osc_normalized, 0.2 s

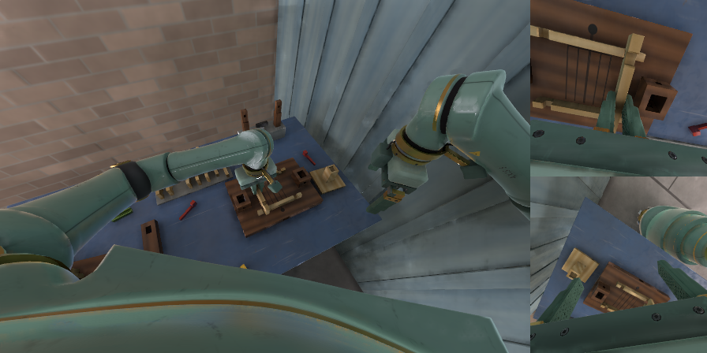R 361 -201 262, 0 0 -100, -98 17 0, 110. L 396 86 97, 0 0 -100, -57 82 0, 11. Base. Camera 118 12 614, 54 9 -84, 17 -99 0

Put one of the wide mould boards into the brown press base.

[0.000, 0.000, 0.000, 0.000, 0.000, 0.000, -1.00, 0.000, 0.000, 0.000, 0.000, 0.000, 0.000, 1.00, 0.000, 0.000, 0.000]
